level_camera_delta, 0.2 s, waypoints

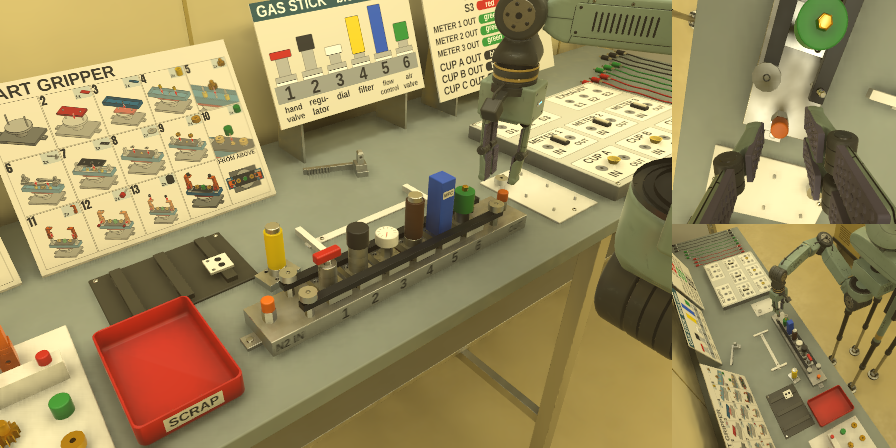R 252 420 787, 0 100 1, -79 0 62, 31. Base. Camera 526, -2 55 84, 100 4 0

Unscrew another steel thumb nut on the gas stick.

R490502471499549501500 B500500500
